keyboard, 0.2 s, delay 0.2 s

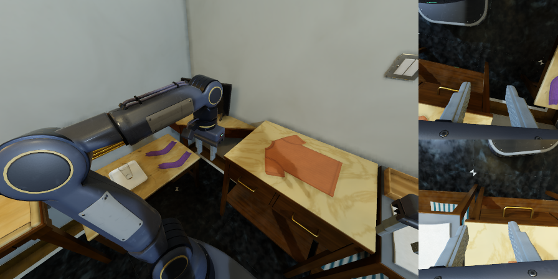R 449 391 102, 0 100 0, -82 0 57, 52. L -12 356 350, -1 100 0, -82 -1 57, 46. Base. Head 35 40. Camera 1379, 0 64 77, 100 0 0

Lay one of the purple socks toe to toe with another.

R> a1 w1 L> a1 w1 B 14 16 4.6
